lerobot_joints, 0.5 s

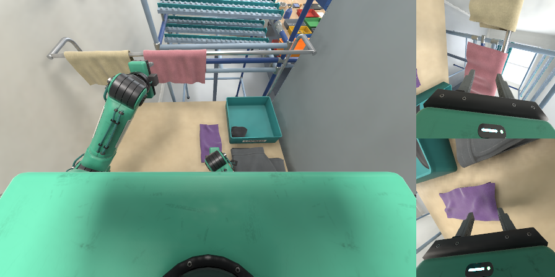R joints -12 0 -36 112 -21 -81 123, 391 -30 91, 42 0 -91, -91 -2 -42, 56. L joints 26 29 -25 134 3 -87 -52, 594 218 474, 91 1 -41, 41 0 91, 50. Torso joints 859. Base. Head 0 62. Camera 117 1 831, 47 0 -88, 0 -100 0
{"right_j1.pos": -12.4, "right_j2.pos": 0.4, "right_j3.pos": -36.4, "right_j4.pos": 112.0, "right_j5.pos": -21.1, "right_j6.pos": -80.5, "right_j7.pos": 123.0, "right_grip.pos": 51, "left_j1.pos": 26.4, "left_j2.pos": 29.1, "left_j3.pos": -25.5, "left_j4.pos": 134.1, "left_j5.pos": 3.1, "left_j6.pos": -87.1, "left_j7.pos": -52.2, "left_grip.pos": 46, "t1.pos": 859.2, "forward.pos": 0.0, "left.pos": 0.0, "turn_left.pos": 0.0, "pan.pos": 0.0, "tilt.pos": 62.0}

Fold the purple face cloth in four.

{"right_j1.pos": -5.3, "right_j2.pos": -4.3, "right_j3.pos": -33.6, "right_j4.pos": 104.6, "right_j5.pos": -15.8, "right_j6.pos": -86.2, "right_j7.pos": 118.8, "right_grip.pos": 100, "left_j1.pos": 26.5, "left_j2.pos": 29.1, "left_j3.pos": -25.5, "left_j4.pos": 134.0, "left_j5.pos": 3.1, "left_j6.pos": -87.1, "left_j7.pos": -52.2, "left_grip.pos": 46, "t1.pos": 859.1, "forward.pos": 0.0, "left.pos": 0.0, "turn_left.pos": 0.0, "pan.pos": -0.1, "tilt.pos": 62.0}
